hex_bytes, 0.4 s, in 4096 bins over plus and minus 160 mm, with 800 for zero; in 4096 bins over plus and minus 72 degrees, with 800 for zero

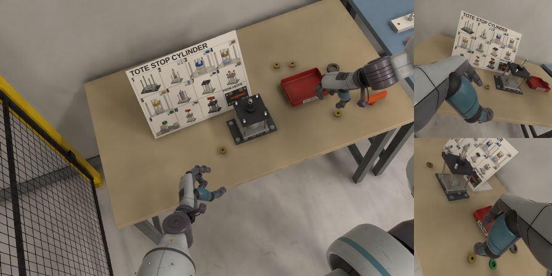R 290 1231 747, 0 100 1, -81 -1 59, 28, tips 21 24 153, 22 91 155, 9 54 93. L -128 1209 455, 64 64 43, 55 0 -83, 42, tips 21 -15 153, 21 -101 154, 8 -54 93. Base. Camera 1350, -11 89 45, 99 12 0

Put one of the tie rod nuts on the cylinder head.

6BD66EB2D8057F9705CA77F18168077FE7FD8077F48007FC800800800800800800A3D800800800800800800800800800800800800
